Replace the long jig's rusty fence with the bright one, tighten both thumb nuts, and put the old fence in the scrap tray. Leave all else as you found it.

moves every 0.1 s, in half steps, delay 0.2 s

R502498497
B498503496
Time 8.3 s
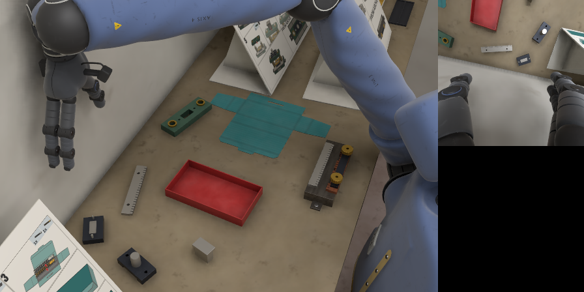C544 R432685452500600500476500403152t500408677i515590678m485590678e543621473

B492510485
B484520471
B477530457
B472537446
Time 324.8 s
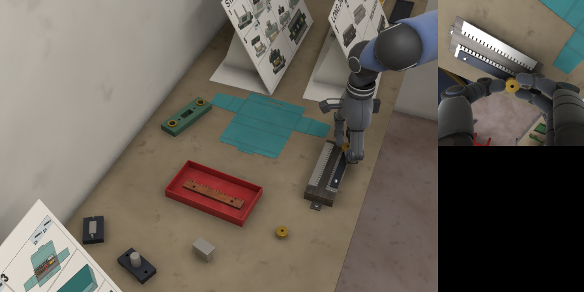C544 R576735488500600500498500600016t500479658i515518660m485518660e686638507

hold
hold
hold
R502498497
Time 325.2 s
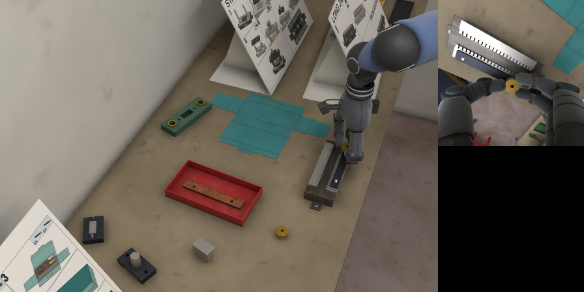C544 R576736488500600500498500600016t500479658i515518660m485518660e685637507

R502500497
R499500497
R499500497
R499500497
hold
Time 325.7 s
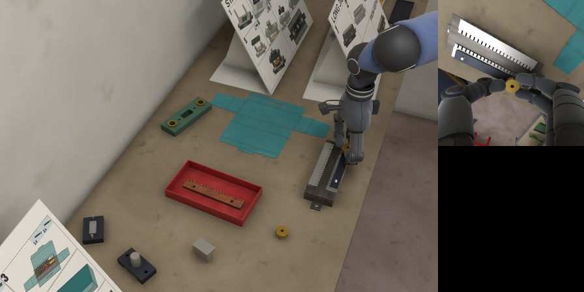C544 R576737488500600500498500600016t500479658i515518660m485518660e685638507

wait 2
R499500497500512500500
R499500497500522500500e503502502
R499500497500528500500
R498500496500532500500
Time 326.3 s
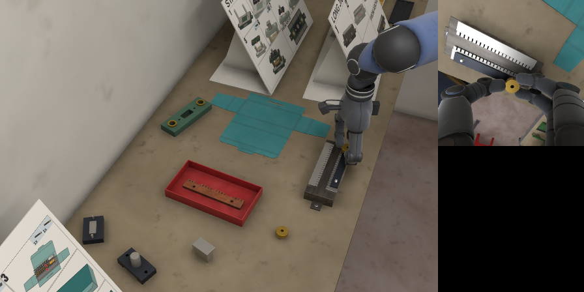C544 R576737488500600500504500600016t500479658i515518660m485518660e685638508

R498500496500538500500
R499500497500542500500
R498500496500544500500e500504504
R498500496501548498500
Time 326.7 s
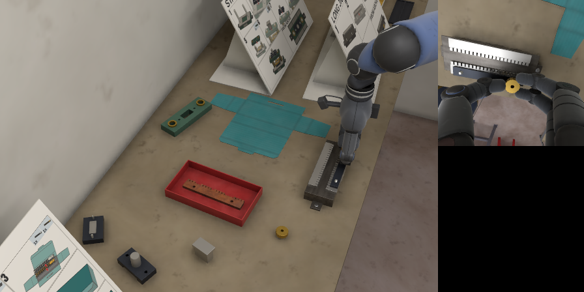C544 R576737488500600500530500595016t500480658i515518659m485518660e685638508

R498500499501552498500
R498500499500554500500
R498500499500556500500e501508506
R498500499500558500500
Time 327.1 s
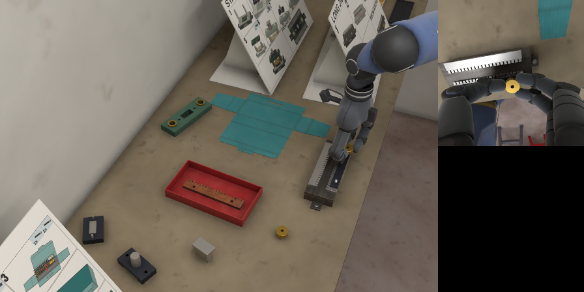C544 R576737488501600500563500578016t500480658i515518660m485518660e684639509

R498500499500560500500
R498500499500562500500e499508509
R498498499500564500500
R498498499500564500500
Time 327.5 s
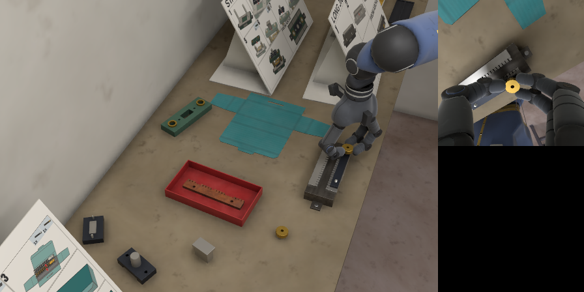C544 R576737488500600499590500543016t500480658i515518659m485518660e684640510

R498500499500564500500e500508507
R498500499501566498500
R500500500501564498500
R500500500500564500500e504510509
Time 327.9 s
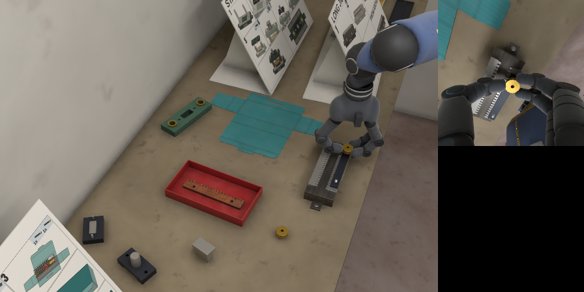C544 R576737489500600500600500495016t500480658i515518660m485518660e684641511

R500498500500564500500
R500498500500562500500
R500500500500562500500e504510509
R501500498500560500500
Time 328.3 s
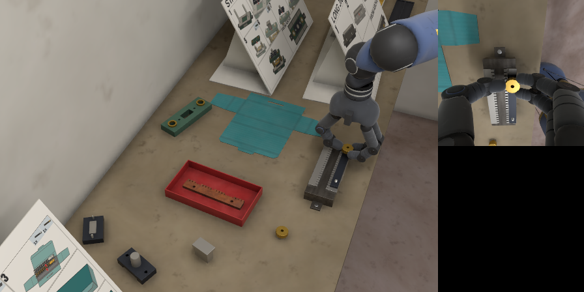C544 R576737489500600500586500448016t500480658i515518660m485518660e683642512

R501500498500556500500
R500500500500554500500e503508507
R501500498500552500500
R501500498500550500500
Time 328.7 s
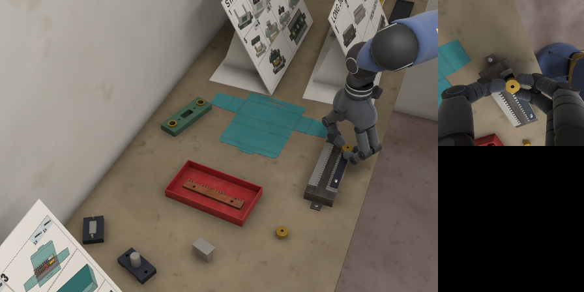C544 R576737489500600499555500416015t500480658i515518660m485518660e684644514

R501500498500546500500
R501498498500542500500e502504504
R501498498500540500500
R501498498500536500500
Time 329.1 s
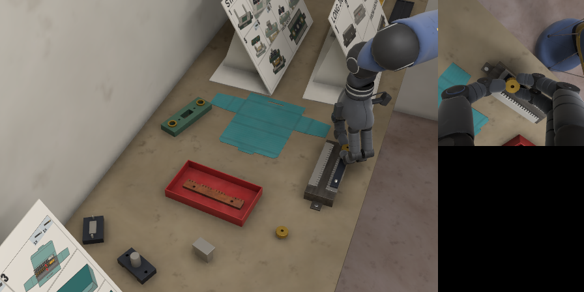C544 R577737489500600500521500402015t500480658i515518659m485518660e684645515

R501500498500530500500e502504501
R501498498501524498500e506492490
R501498498500514500500
R501498498500504500500
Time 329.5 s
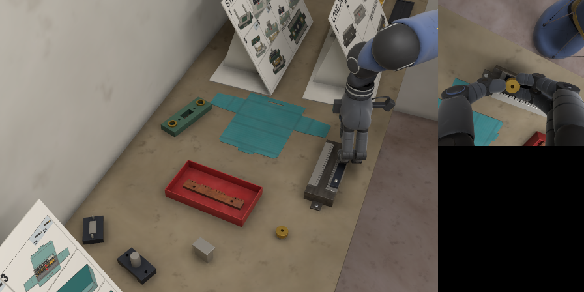C544 R577737489500600500495500400015t500480658i515518660m485518660e684645515

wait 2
Rt500504499i500495498m500495498
Rt500501499i500498499m500498499
Rt500499500i500501500m500501500
Rt500498500i500502500m500502500
Rt500497500i500503500m500503500
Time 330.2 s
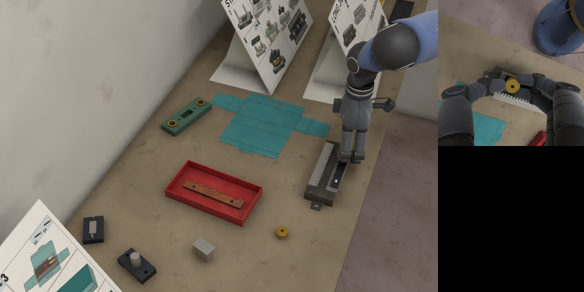C544 R577737489500600500491500400017t500479658i515519660m485519660e684644513

R499500497t500496500i500504500m500504500
Ri500504500m500504500
hold
hold
hold
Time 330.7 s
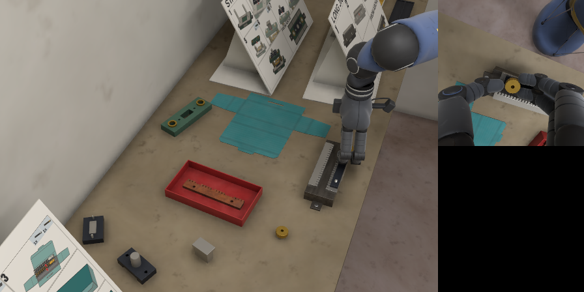C544 R577737489500600500491500400025t500475658i515523660m485523660e684644514

R501496498500498500500
R499496497500482500500e506498499
R499498497500464500500
R500498496500450500500
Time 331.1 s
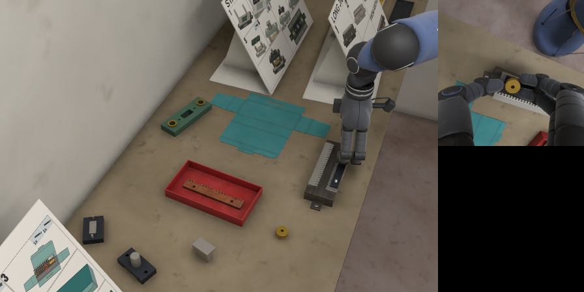C544 R577737489500600499494499400027t500475658i515524660m485524660e684644514

R500498496502440501500e504498498
R499498497502430501500
R500498496500424500500e503496495
R500498496500418500500
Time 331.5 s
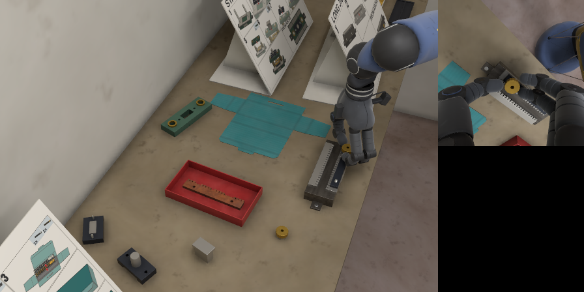C544 R577737489500600500535500406027t500475658i515524660m485524660e685643513

R500496496500412500500e504496493
R499498497500410500500
R498498499500408500500e503496495
R498496499502408501500
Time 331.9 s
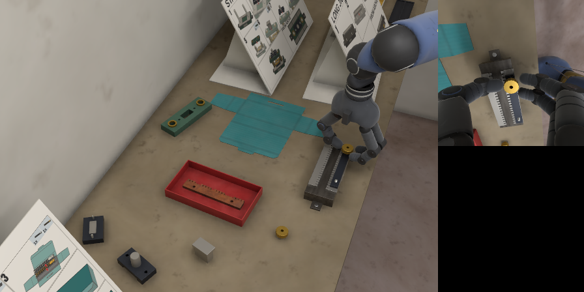C544 R577737489500600499584499447027t500475658i515524660m485524660e685641511

R499496497502406501500e506494494
R500498496500406500500
R500498496500408500500e506496494
R500498496500410500500
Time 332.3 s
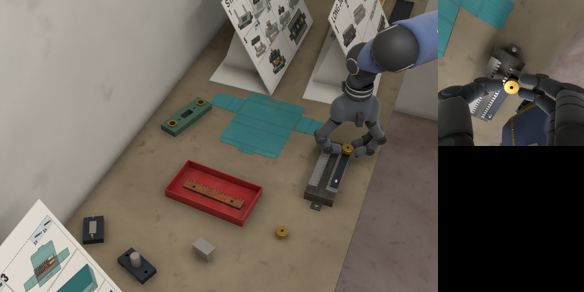C544 R576737489500600500599500515027t500475658i515524660m485524660e685639509

R502496497500410500500e507494493
R501496498500414500500
R499496497500418500500
R499496497500426500500
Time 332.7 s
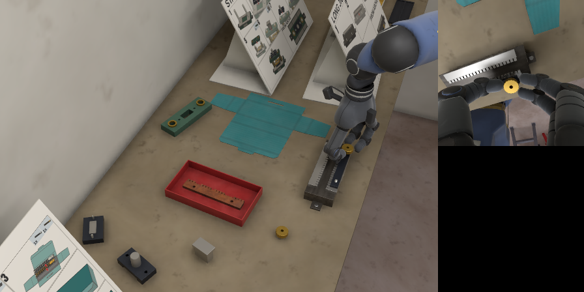C544 R577737489501600500566500575027t500475658i515524660m485524660e685637507

R499496497502434501500e502520520
R499496497502442501500
R501498498500452500500
R500498496500470500500
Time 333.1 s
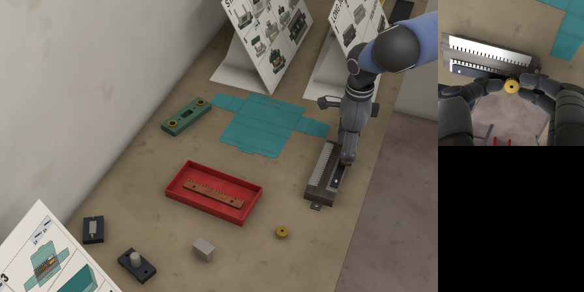C544 R576737489500600500516500599027t500475658i515524660m485524660e685638508

hold
hold
Rt500503500i500499500m500498500
Rt500507500i500495500m500495500
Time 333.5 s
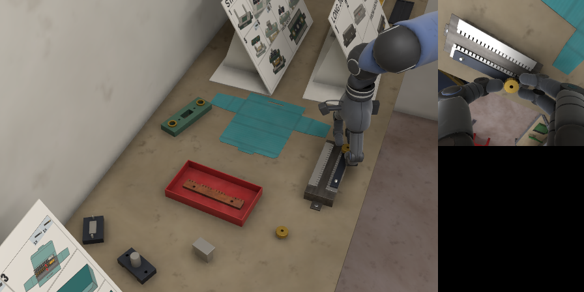C544 R576737488500600500498500600027t500474658i515524660m485524660e685639509

Rt500506500
Rt500499500i500495500m500495500
Ri500495500m500495500
Ri500495500m500499500
Ri500495500m500501500
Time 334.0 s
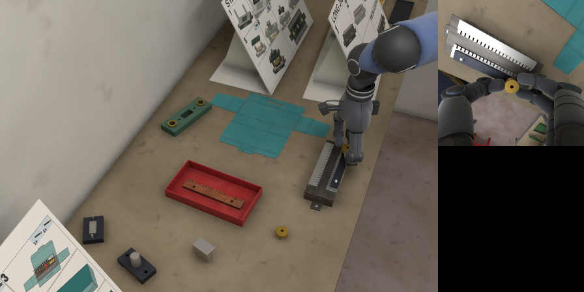C544 R576737488500600500498500600019t500478659i515520660m485520660e685639509

Rt500502499i500500499m500499499
Rt500506498i500498498m500495498
Rt500507498i500497498m500494498
Rt500505498m500495498
Rt500505498i500495498m500495498
Rt500506497m500494498
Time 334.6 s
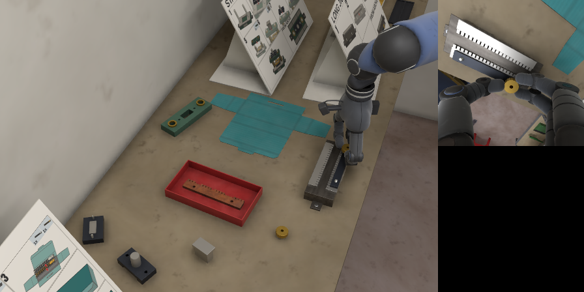C544 R576737488500600500498500600016t500478658i515516659m485517660e685639509

Ri500495497m500494497
Rt500508496i500493497m500493497
Rm500492497
R499496497500510500500
R499496497500524500500t500509496
R499496497500534500500
R499496497500540500500i500493497
R500498500500546500500t500510496i500492497m500491496e502504504
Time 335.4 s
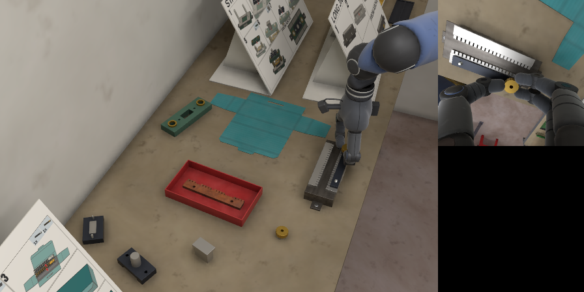C544 R576737489500600500510500599016t500478658i515516659m485517660e685639509

R501498498500552500500t500510495i500492496m500490495
R501496498500556500500t500511495
R501498498500560500500e500508507
R501498498500564500500m500491496
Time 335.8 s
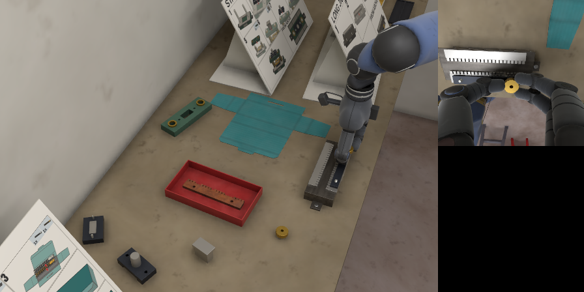C544 R576737489500600500546500589015t500478658i515516660m485517660e685640510

R501498498500568500500
R501498498500572500500e500508507
R499498497500574500500
R499498497500576500500e500508507
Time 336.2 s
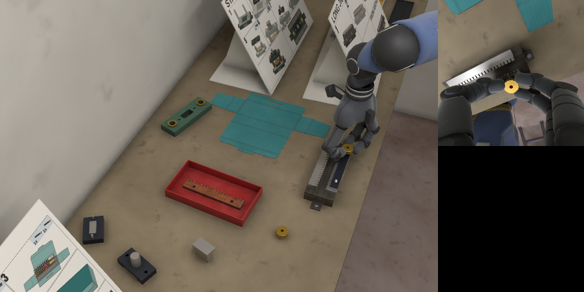C544 R576737489500600500583500555015t500478658i515515659m485517660e684642512

R501496498500578500500
R501496498501580498500
R501498498500582500500e500508507
R501498498500584500500
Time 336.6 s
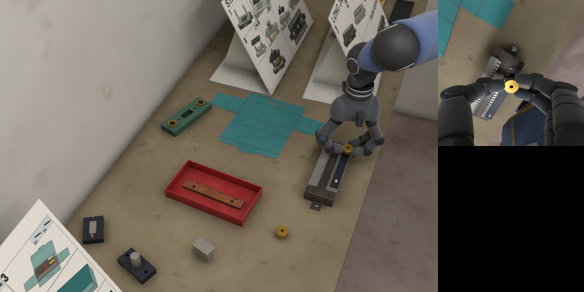C544 R577737489500600500600500499015t500478659i515516659m485517660e684643512

R501496498500582500500
R501496498500582500500e501508506
R501498498500582500500e505498496
R502496497500582500500e509484482
